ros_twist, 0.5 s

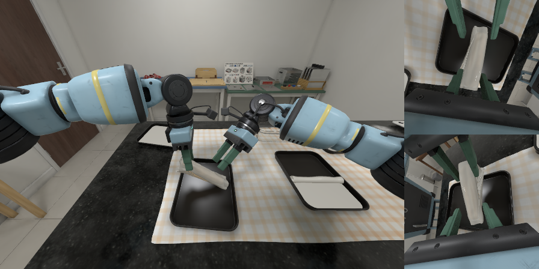R 509 -54 84, -41 62 -67, 91 17 -39, 50. L 500 38 96, -17 -13 -98, -98 -1 18, 39. Base. Head 0 35. Camera 213 -1 396, 82 0 -57, 0 -100 0

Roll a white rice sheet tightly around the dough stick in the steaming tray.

right_twist: {linear: {x: -0.037, y: 0.001, z: -0.003}, angular: {x: -0.05, y: -0.41, z: -0.34}}
right_gripper: {position: 0.050}
left_twist: {linear: {x: 0.000, y: 0.000, z: 0.000}, angular: {x: 0.00, y: 0.00, z: 0.00}}
left_gripper: {position: 0.037}
cmd_vel: {linear: {x: 0.000, y: 0.000}, angular: {z: 0.000}}
head: {pan: 0.00, tilt: 0.00}
